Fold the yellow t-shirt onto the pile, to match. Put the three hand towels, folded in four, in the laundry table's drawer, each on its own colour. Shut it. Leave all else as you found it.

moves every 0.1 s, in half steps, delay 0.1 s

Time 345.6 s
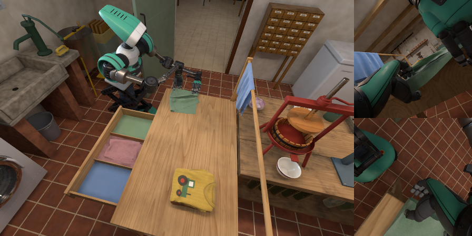C550 R506736533486575435516566573051t515513624i521579625m504580626r488580622l472582609e463685479 L546737523484561423513579560050t515486624i521421625m504421625r487420622l473418609e487718609

Rt501508500
Li500502500
Rt501509500
L500504500498500501500
L500506500490500503500
L500508497481500505500i500502501
L499510496474500506500
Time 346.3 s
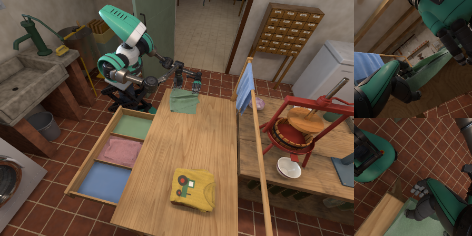C550 R506736533486575435516566573051t515514625i521579625m504580626r488580622l472582609e463685479 L546737523483557420512582556049t515485624i521421625m504421625r487420622l473418609e486719608

L498510494472500507500m500502500
L498508494474500506500
L498504491481502505500
Rt500510499 L498500488i501501499
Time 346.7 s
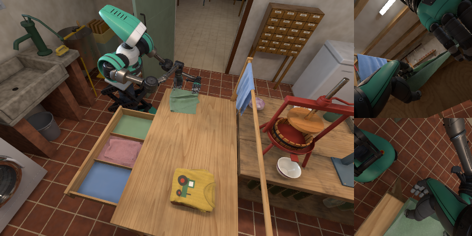C550 R506736533486575435516566573051t515513625i521579625m504580626r488580622l472582609e463685479 L546738522481542411509591541049t515485624i521421626m504422625r487420622l473418609e486720601

L497494487500500500500m500501500
L498494491
Li500499500m500499500
Li499498500m500498500
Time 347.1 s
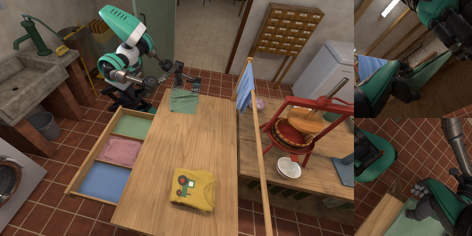C550 R506736533486575435516566573050t515514625i521579625m504580626r488580622l472582609e463684479 L545737520481539410508592538048t515485624i522423625m504423625r487420622l473418609e486721599

L500500500
L500498500502500499500t500497500i499503500m500503500r500503500l500504500
Rt501510498 L502492499513500497500t500495500i500505500m500505500r500508500l500506500e502496524
L500484497526500494500r500507500l500506500
L500482497535500493500t500496500i500505500m500505500r500505500l500506500
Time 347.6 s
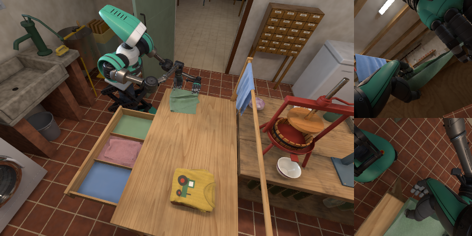C550 R506736533486575435516566573050t515514624i521579625m504580626r488580622l472582609e463685479 L546737520481545413510589544042t515482624i521425625m504425625r487425622l473423609e486720601

L499486498537500491500t500496500i500504500m500505500r500504500
R500504500 L501488502537500491500i500504500
L501488502538500493500t500496500
Rt500509499 L501488502538500493500t500496500i500502500r500505500l500505500
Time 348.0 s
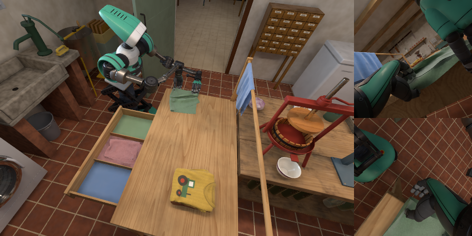C550 R506736533486575435516566573049t515515624i521579625m504580626r488580622l472582609e463685479 L546735520484567427515574565033t515478624i521430625m504430625r487429622l473428609e488718609

Rt500508500 L500488500538500493500t500490498i500505499m500503499r500506500
L499488498538500490500t501484496i500509498m500505499l500505500
L499488498538500490500t501489497i500507499r500504500l500504500e527460514
L500490497539500492500t500497500i500503500r500503500
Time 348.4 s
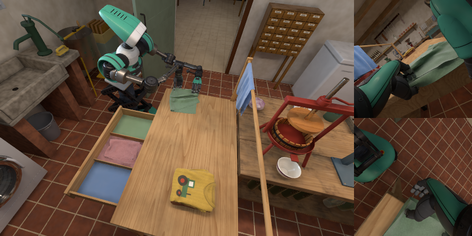C550 R506736533486575435516566573050t515515624i521579625m504580626r488580622l472582609e463685479 L545733520489585448518553583016t516466622i521436624m504433624r487435622l472433609e492711613

L500492497538500493500t499504501m500502500r500503500l500503500
L499492496538500493500t499505502l500503500
L500492497535500493500t499504501r500502500
L500494497523500494500t500504501i500500501
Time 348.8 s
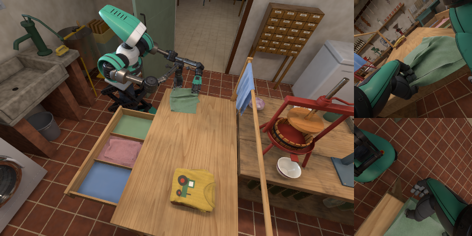C550 R506736533486575435516566573050t515515624i521579625m504580626r488580622l472582609e463685479 L546731521493595470520531593017t516467623i521436625m504434625r487438622l472436609e497703613

Lr500502500l500501500
Rt501508500 Lm500501501
Ll500501500
Lt500501501
Rt500504500i500497500m500496499r500497500l500497500 Lt500499501i500501500m500502500r500501500l500501500
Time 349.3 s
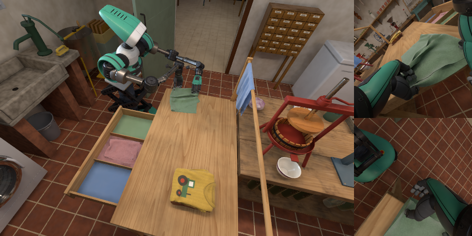C550 R506736534486575435516566573050t515514625i521579625m504580626r488580622l472582609e463685479 L546731521496598480521521596020t515471623i521436625m504436625r488441622l472438609e499701612

R499498496498500501500t500501500i500495500m500494499r500495500l500495500 L500500497t500494499i500503499m500503499
R498492494496500501500r500495500l500495500e504482499 L501498494498500501500t501490498i500505499m500504499r500502500l500502500
R499484493493500501500t500500499i500495500m500495500r500495500l500495500e506472501 L498496491t500491498i500505499m500504499
R499478493493500501500t500499500i500495500m500496500r500495500l500495500e505470503 L497496490496500501500
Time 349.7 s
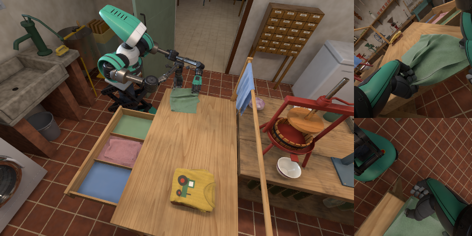C550 R506736533486574434515568572044t515515625i521575625m504574625r488576622l472578609e463683480 L546731520496598479521521595013t516466623i521439625m504438625r488442622l472439609e499701611

R498478494493500503500i500495500m500496500r500495500l500495500e505478506 L497496490t500496499i500503499m500502500r500502500l500502500
R498482494494500502500i500495500m500496500r500495500l500495500 L498496494496500501500m500502500
R499490496496500501500i500496500m500496500r500494500l500495500 Lt500499500r500502500l500502500
Ri500496500m500496500r500495500l500495500 Lt500500501
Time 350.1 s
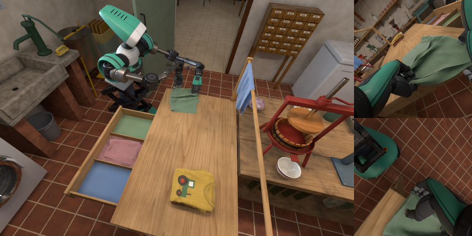C550 R506731531485570430514572568039t515514625i521569625m504569625r488569622l472571609e464679480 L545730518495597476521524595003t516460622i521444624m504441624r488444622l472442609e499701611

Ri500495500m500496500r500494500l500495500 L499500498t500499500m500501500r500501500
Rm500496500r500494500l500495500 Lt500498499i500502500m500502500r500501500l500501500
Ri500495500m500496500r500494500l500495500 Lt500497499r500502500l500502500
Ri500495500m500496500r500494500l500495500
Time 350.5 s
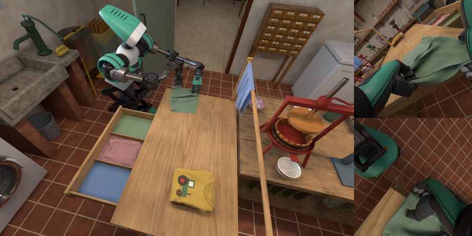C550 R506731531485569430514572568035t515514625i521564625m504565625r488563622l472565609e464678480 L545730518495597476521524595002t516460622i521444624m504443624r488445622l472443609e499701611

Ri500495500m500496500r500494500l500495500 Li500502500m500501500
Ri500495500m500496500r500494500l500495500 Lt500497499
Ri500495500m500496500r500494500l501495500 Li500503500m500502500r500501500l501501500
Ri500495500m500496500r500494500l501495500 Lt500496499
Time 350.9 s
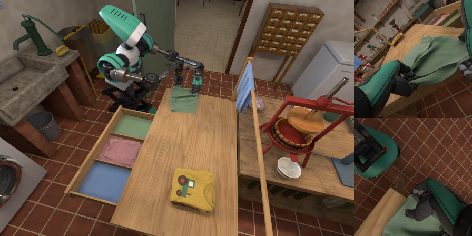C550 R506731531485569430514572568029t515514625i521557625m504559625r488554622l472558609e464678480 L545730518495597476521524595001t516460622i521444624m504444625r488447622l472445609e499701611

Ri500495500m500495500r500494499l500495500 Lr500501500
Ri500494500m500495500r500495499l500495500 Lt500495499i499504499r500501500l500501500
Ri500494499m500495500l500495500 Lm500502500r500502500l500501500
Ri500494499m500495500r500499500l500496500 Lm500502499
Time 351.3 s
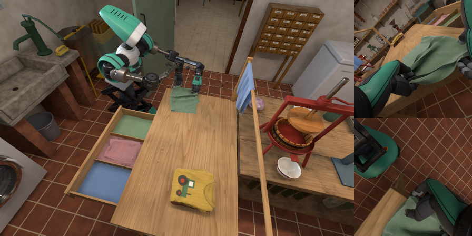C550 R506731531485569430514572568023t515514625i521551626m504554625r488547621l472552609e464678480 L545730518495597476521524595000t515460623i521445625m504444625r487448622l473446609e499701611

Rt500512499i500498499m500499499 Lt501494498m500503499l500501500
Rt501517498i499497498m500498498 Li500505498l500501500
Rt501516498i500497499m500497498
Rt500510499i500499500m500496499 Ll500501500
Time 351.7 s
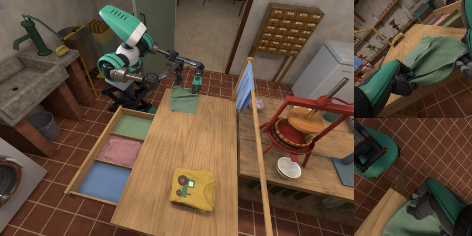C550 R506731531485569430514572568006t515527624i520543623m504553625r487547621l472549609e464678480 L545730518495597476521524595000t515460623i521445625m504446625r487449622l473447609e499701611

Rm500495499
Rt500505499m500494499
Rt500505499
hold
Rt500505499m500495498
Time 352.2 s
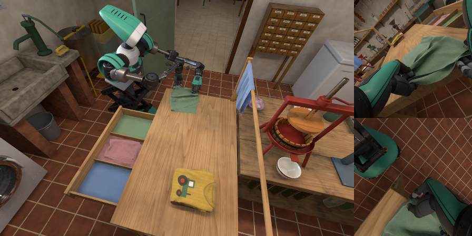C550 R506731532485570430514572568002t515531623i521545624m504551626r487547621l472549609e464678481 L545730518495597476521524595000t515460623i521445625m504446625r487449622l472448609e499701611

Rt500506499i500497499m500497499
Rt500507498i499496498
Rt501508498i499495498m500497499
Rt501510498 Lt501490497i500507498m500503499
Rt501510498i500494498m501497499 Lt501487495i500508497m500504498
Rt501512497i499493497m501497499 Lr500501500
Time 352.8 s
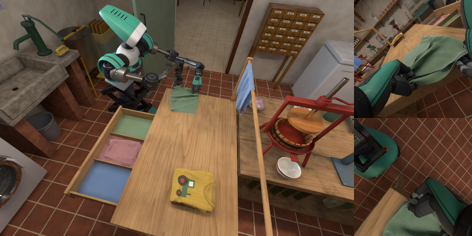C550 R506731531485569430514572568000t515532623i521546624m504546625r487547621l472549609e464678480 L545730518495597476521524595000t515460623i521445625m504446625r487449622l472448609e499701610

Rt501513496i499492497 Lt501487495i499509496
R499494498502500499500t501515496m500496498 L500494500
R499482496509500498500t501516495i499491496e497480480 L499484498
R498468491515500496500e495470465 L498472497497500500500i499510497
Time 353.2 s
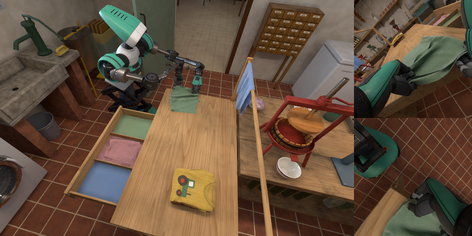C550 R506731531485570430514572568000t515532624i521546624m504546625r487547621l472549609e464678480 L545730518495597476521524595000t515459623i521444625m503446625r487450622l472448609e499701610

R497456487517502496500e492474458 L499462496496500501500
R494454487517502496500e489486458 L499458496496500501500
R496450485517500496500 L501452494496500501500m501504499l500501500
R496450485516500498500 L498452494496500501500
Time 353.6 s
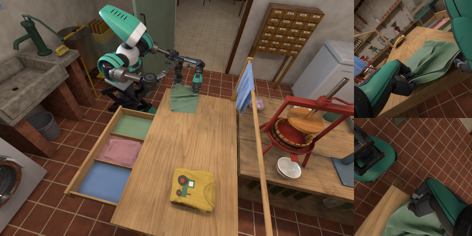C550 R505723529487577438517563576000t515532624i520546624m504546625r487547621l472549609e462673472 L545723517494596474521527594000t515459623i520444626m503446624r487450622l472448609e500699610

R494452487516500498500 L496454495t502486495r500501500
R494456487516500498500 L498460497496500501500
R494464489519500498500 L499466496i500510496m500504498
R497474493516500498500 L500476497496500501500
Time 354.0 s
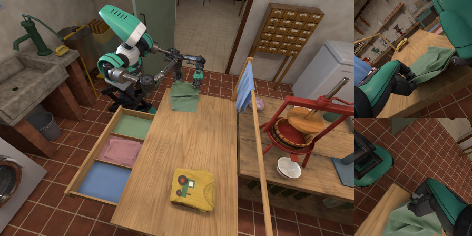C550 R504715527489584447518555582000t515532624i520546624m504546625r487547621l472549609e460672465 L545715516494596472521529594000t515460623i520444626m504447625r487451622l472449609e501697610

R499488496
L500498500
hold
hold
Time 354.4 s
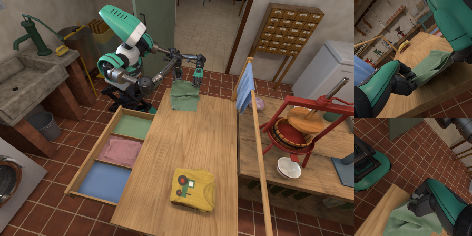C550 R504711526490588454518547586000t515532624i520546624m504546625r487547621l472549609e458672461 L545711516494595470520531593000t516459623i521444626m504447625r487451622l472449609e501696609

hold
R497480490509500498500 L497480493502500499500
R494460479517500496500 L496462485
R492442471522500495500 L494444477503500500500
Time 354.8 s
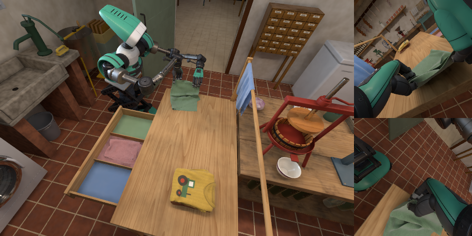C550 R504710526490589455518546587000t515532624i520546624m504546625r487547621l472549609e458672460 L545710515494595470520531593000t516459623i521444626m504447625r487451622l472449609e501696609

R491436469522500495500 L493438472503500500500e517464476
R491430466520500497500e473486460 L493430469503500500500
R490428465520500497500e473486460 L495430471
R490430465520500497500e473490463 L493432469502500499500
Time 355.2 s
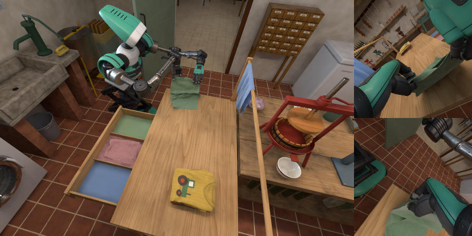C550 R502697520494595470520531593000t515532624i520546624m504546625r487547621l472549609e452671452 L544698510494596472521529593000t516459623i521444626m504447625r487451622l472449609e504689604

R491436466520500497500e475496469 L493436469503500498500
R492438468520500497500 L493436469
R492444468517500496500 L492440471504498499500
R491446466516500498500 L492444471
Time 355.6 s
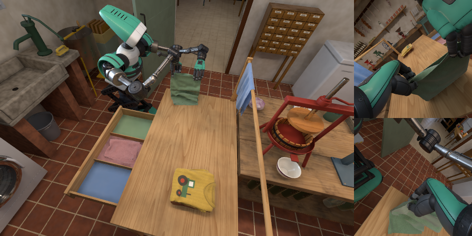C550 R501684514497599484520516597000t515532624i520546624m504546625r487547621l472549609e447669445 L542684504494596473521527594000t516459623i521444626m504447625r487451622l472449609e507681597

R491444463514500499500 L492442468502500499500
R493442465516500498500 L492442468502500499500
R493444465516502498500 L491442466504500499500
R491446466516500498500 L492444468
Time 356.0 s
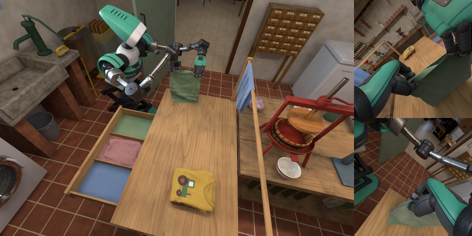C550 R499672507499600496521504598000t515532624i520546624m504546625r487547621l472549609e443668441 L541673498495597476521525595000t516459623i521444626m504447625r487451622l472449609e507673589

R491450466516500498500 L492448468503500498500
R493454469515500496500 L493454472
R494460474515500496500e484492487 L494460474503500498500
R495466478516500498500 L497468480
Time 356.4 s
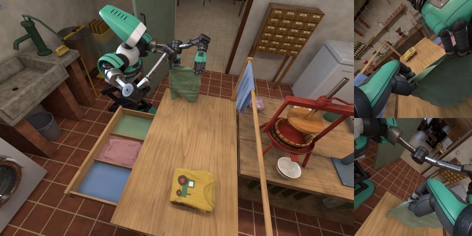C550 R498662500502600507521493598000t515532624i520546624m504546625r487547621l472549609e440668439 L539662491495597478521523595000t516459623i521444626m504447625r487451622l472449609e506663580

R496474483514500499500 L498474484503500500500
R497488490509500498500 L498486491
hold
hold
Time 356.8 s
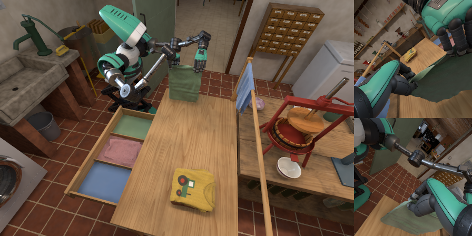C550 R497657497504599516521483596000t515532624i520546624m504546625r487547621l472549609e438668437 L539657488495598480521521596000t516459623i521444626m504447625r487451622l472449609e504657574

hold
hold
hold
hold
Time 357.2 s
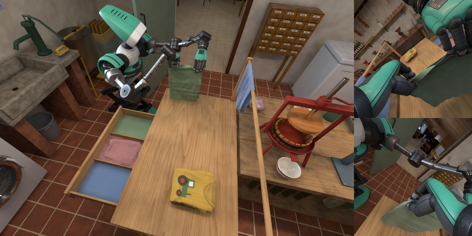C550 R497657497504599516521483596000t515532624i520546624m504546625r487547621l472549609e438668437 L539657488495598480521521596000t516459623i521444626m504447625r487451622l472449609e504657574

R500498500
hold
hold
hold
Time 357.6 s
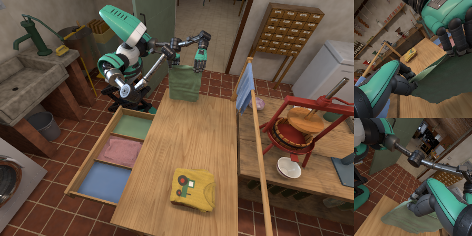C550 R497657497504599516521483596000t515532624i520546624m504546625r487547621l472549609e438668437 L539657488495598480521521596000t516459623i521444626m504447625r487451622l472449609e504658574

hold
hold
hold
hold
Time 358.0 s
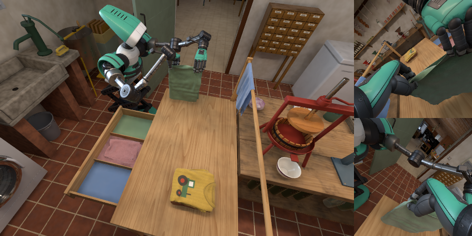C550 R497657497504599516521483596000t515532624i520546624m504546625r487547621l472549609e438668437 L539657488495598480521521596000t516459623i521444626m504447625r487451622l472449609e504658575

hold
hold
hold
hold
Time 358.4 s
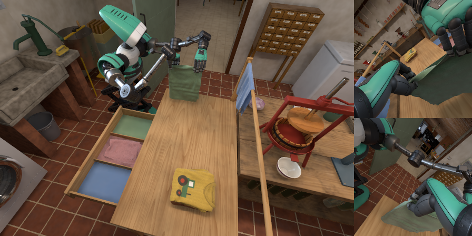C550 R497657497504599516521483596000t515532624i520546624m504546625r487547621l472549609e438668437 L539657488495598480521521596000t516459623i521444626m504447625r487451622l472449609e504658575

hold
hold
hold
B498498500
B491493500
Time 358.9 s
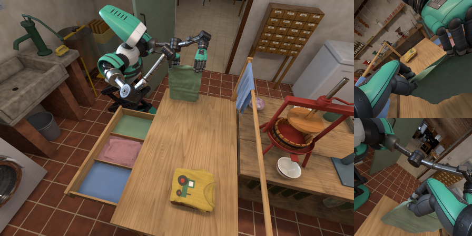C550 R497657497504599516521483596000t515532624i520546624m504546625r487547621l472549609e438668437 L539657488495598480521521596000t516459623i521444626m504447625r487451622l472449609e504658575

B481484500
B472476499
L486492496500500497500 B465470499
B461468499
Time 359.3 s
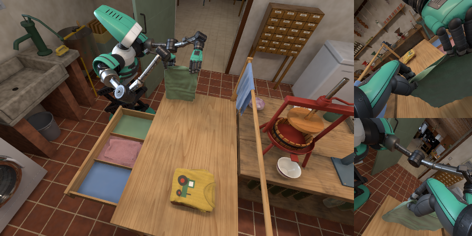C550 R487657494503599516521483596000t515532624i520546624m504546625r487547621l472549609e430668434 L529657484495598480521521595000t516459623i521444626m504447625r487451622l472449609e495658572

B461467500
B465470500
B472476500
L504500502 B481484499
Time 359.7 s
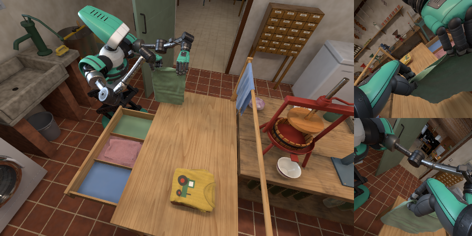C550 R467656487504599516521483596000t515532624i520546624m504546625r487547621l472549609e410668428 L509657478496598480521521596000t516459623i521444626m504447625r487451622l472449609e476658565

B491492499
B496494500
B497489500
B495481500
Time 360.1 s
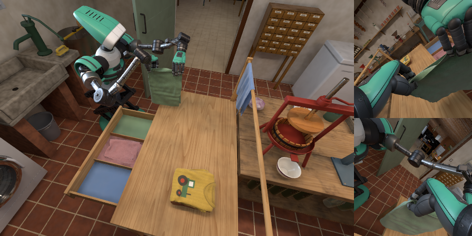C550 R463657485504599516521483596000t515532624i520546624m504546625r487547621l472549609e403668425 L505657476496598479521521595000t516459623i521444626m504447625r487451622l472449609e470657563

B493473500
B490465500
B489458500
B488453500
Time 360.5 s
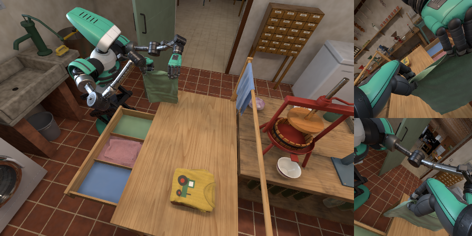C550 R455657475504599516521483596000t515532624i520546624m504546625r487547621l472549609e397668417 L496657466496598480521521595000t516459623i521444626m504447625r487451622l472449609e463657554

B487449501
B485445501
B485442500
B484441500
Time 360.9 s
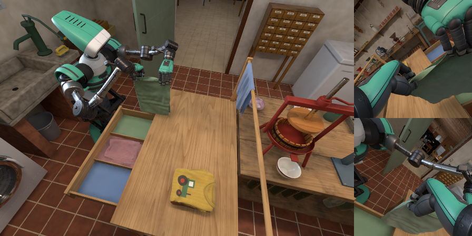C550 R442657458504599516521483596000t515532624i520546624m504546625r487547621l472549609e384668400 L484657448495598480521521596000t516459623i521444626m504447625r487451622l472449609e450658538

B484442500
B485444500
B486447500
L501500502 B487451500
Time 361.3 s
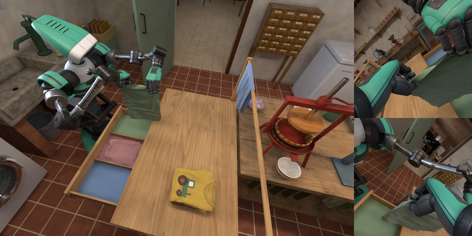C550 R428657440504599516521483596000t515532624i520546624m504546625r487547621l472549609e369668380 L470657431496598480521521596000t516459623i521444626m504447625r487451622l472449609e435657518

B488456500
B490462500
B492469500
B494477500
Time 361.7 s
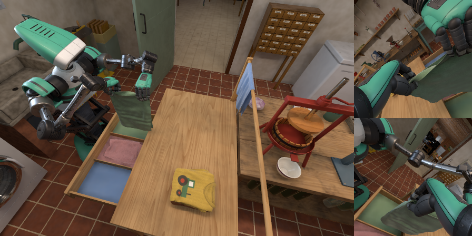C550 R416657423504599517521483596000t515532624i520546624m504546625r487547621l472549609e358668365 L457657414496598480521521596000t516459623i521444626m504447625r487451622l472449609e424658503

B496485500
hold
hold
hold
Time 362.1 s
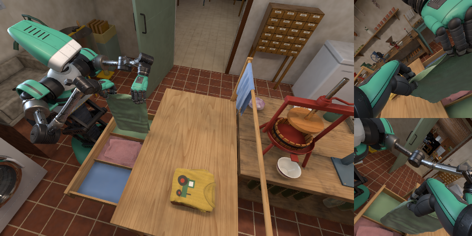C550 R412657419504599517521483596000t515532624i520546624m504546625r487547621l472549609e353668359 L454657410496598480521521596000t516459623i521444626m504447625r487451622l472449609e419658497

hold
hold
hold
hold
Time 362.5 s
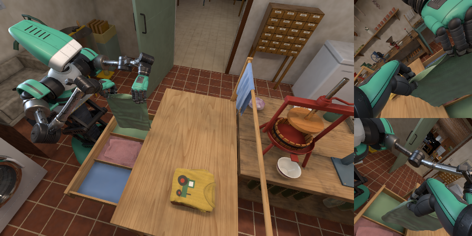C550 R413657420504599516521483596000t515532624i520546624m504546625r487547621l472549609e353668359 L454657410496598480521521596000t516459623i521444626m504447625r487451622l472449609e419658497

hold
hold
hold
hold
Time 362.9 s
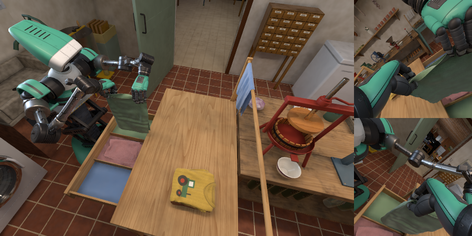C550 R413657420504599516521483596000t515532624i520546624m504546625r487547621l472549609e353668359 L454657410496598480521521596000t516459623i521444626m504447625r487451622l472449609e420658497

hold
hold
hold
hold
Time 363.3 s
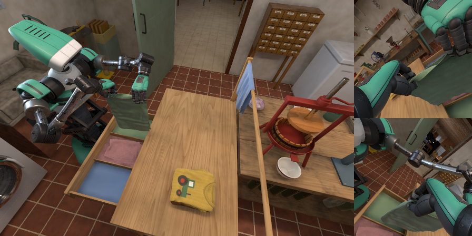C550 R413657420504599516521483596000t515532624i520546624m504546625r487547621l472549609e353668359 L454657410496598480521521596000t516459623i521444626m504447625r487451622l472449609e420658497

hold
R489502509493500501500 L489504509503500500500
R478506517485500504500 L480510516506500498500
R470508527481500505500 L470514524506500498500
